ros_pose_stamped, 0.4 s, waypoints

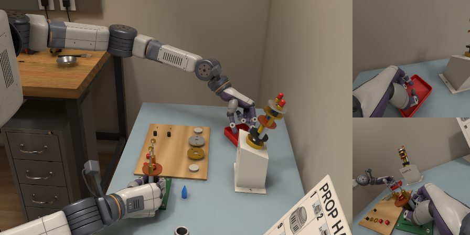R 539 -107 864, 5 93 -36, 99 -1 12, 7, tips 22 31 124, 17 63 125, 6 43 72, -10 40 64, -21 39 58. L 775 179 857, 7 -57 -82, -100 -8 -2, 17, tips 15 -25 125, 15 -69 126, 6 -44 74, -10 -40 66, -21 -39 60. Base. Camera 677 -840 1475, -9 86 -50, 99 11 1
right_pose: {position: {x: 0.5392, y: -0.1066, z: 0.8641}, orientation: {x: -0.561, y: -0.603, z: -0.436, w: 0.363}}
right_gripper: {position: 0.0073}
right_thumb: {thumb_x: 0.0222, thumb_y: 0.0308, thumb_z: 0.1237}
right_index: {index_x: 0.0169, index_y: 0.0629, index_z: 0.1249}
right_middle: {middle_x: 0.0058, middle_y: 0.0434, middle_z: 0.0721}
right_ring: {ring_x: -0.0101, ring_y: 0.0400, ring_z: 0.0645}
right_little: {little_x: -0.0211, little_y: 0.0389, little_z: 0.0582}
left_pose: {position: {x: 0.7755, y: 0.1792, z: 0.8574}, orientation: {x: 0.699, y: -0.648, z: 0.230, w: 0.197}}
left_gripper: {position: 0.0166}
left_thumb: {thumb_x: 0.0154, thumb_y: -0.0248, thumb_z: 0.1246}
left_index: {index_x: 0.0153, index_y: -0.0689, index_z: 0.1257}
left_middle: {middle_x: 0.0062, middle_y: -0.0439, middle_z: 0.0737}
left_ring: {ring_x: -0.0099, ring_y: -0.0404, ring_z: 0.0655}
left_little: {little_x: -0.0214, little_y: -0.0391, little_z: 0.0596}
base: {forward: 0.0000, left: 0.0000, turn_left: 0.000}

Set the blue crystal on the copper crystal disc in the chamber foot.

right_pose: {position: {x: 0.5385, y: -0.1064, z: 0.8509}, orientation: {x: -0.566, y: -0.604, z: -0.426, w: 0.364}}
right_gripper: {position: 0.0083}
right_thumb: {thumb_x: 0.0148, thumb_y: 0.0296, thumb_z: 0.1239}
right_index: {index_x: 0.0150, index_y: 0.0634, index_z: 0.1251}
right_middle: {middle_x: 0.0062, middle_y: 0.0434, middle_z: 0.0719}
right_ring: {ring_x: -0.0103, ring_y: 0.0402, ring_z: 0.0643}
right_little: {little_x: -0.0210, little_y: 0.0393, little_z: 0.0576}
left_pose: {position: {x: 0.7614, y: 0.1652, z: 0.8984}, orientation: {x: 0.683, y: -0.665, z: 0.226, w: 0.201}}
left_gripper: {position: 0.0162}
left_thumb: {thumb_x: 0.0155, thumb_y: -0.0249, thumb_z: 0.1246}
left_index: {index_x: 0.0146, index_y: -0.0693, index_z: 0.1257}
left_middle: {middle_x: 0.0062, middle_y: -0.0431, middle_z: 0.0740}
left_ring: {ring_x: -0.0100, ring_y: -0.0398, ring_z: 0.0661}
left_little: {little_x: -0.0215, little_y: -0.0391, little_z: 0.0597}
base: {forward: -0.0001, left: 0.0000, turn_left: 0.000}
